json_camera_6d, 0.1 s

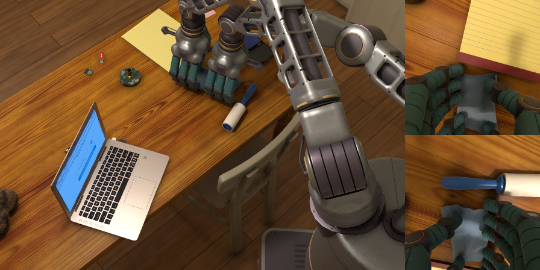R 90 -180 2079, -2 53 85, -45 75 -48, 46, tips 0 -38 231, 37 36 234, 0 36 234, -37 35 234. L -37 -233 2109, -2 53 85, 46 -75 48, 49, tips 0 40 232, 37 -32 234, 0 -37 234, -37 -36 234. Camera 1679, 2 -54 -84
{"right": {"position": [0.090, -0.180, 2.079], "rotation": [0.891, 0.394, -0.224, -0.453, 0.751, -0.481], "gripper": 0.046, "thumb": [0.000, -0.038, 0.231], "index": [0.037, 0.036, 0.234], "middle": [0.000, 0.036, 0.234], "ring": [-0.037, 0.035, 0.234]}, "left": {"position": [-0.037, -0.233, 2.109], "rotation": [-0.890, -0.395, 0.228, 0.456, -0.749, 0.480], "gripper": 0.049, "thumb": [0.000, 0.040, 0.232], "index": [0.037, -0.032, 0.234], "middle": [0.000, -0.037, 0.234], "ring": [-0.037, -0.036, 0.234]}}

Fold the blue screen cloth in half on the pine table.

{"right": {"position": [0.091, -0.180, 2.077], "rotation": [0.892, 0.392, -0.225, -0.451, 0.751, -0.482], "gripper": 0.028, "thumb": [0.000, -0.025, 0.228], "index": [0.037, 0.030, 0.233], "middle": [0.000, 0.030, 0.233], "ring": [-0.037, 0.030, 0.233]}, "left": {"position": [-0.037, -0.232, 2.108], "rotation": [-0.890, -0.397, 0.226, 0.456, -0.750, 0.478], "gripper": 0.032, "thumb": [0.000, 0.028, 0.229], "index": [0.037, -0.027, 0.233], "middle": [0.000, -0.030, 0.233], "ring": [-0.037, -0.030, 0.233]}}
